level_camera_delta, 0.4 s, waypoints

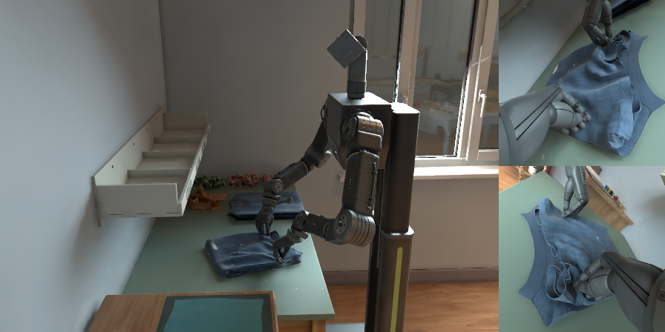R 55 844 1666, 0 100 0, -44 0 -90, 0, tips 12 40 104, 18 41 105, 3 42 107, -11 39 102, -23 40 92. L 106 846 1465, 0 100 0, 89 0 -45, 0, tips 12 -46 102, 19 -42 105, 3 -37 105, -11 -38 102, -23 -40 92. Base. Camera 867, -1 31 95, 100 2 0

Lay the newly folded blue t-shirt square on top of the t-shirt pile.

R662501508500527500500t506532480i497481490m502486492r500499500l500501500 L614502502500527500500t506474482i497520489m501510494r500499500l500499500 B500500500
